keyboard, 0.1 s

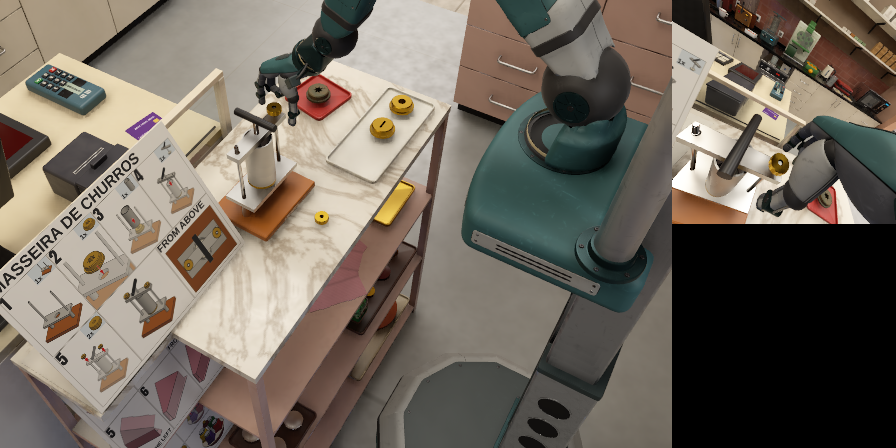R -114 919 1007, -10 99 -12, -72 1 70, 46, tips 15 5 125, 15 89 126, 7 43 74. Base. Camera 1135, 0 78 62, 100 0 0

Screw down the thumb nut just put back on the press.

> d1 i2 q3 l1 z5
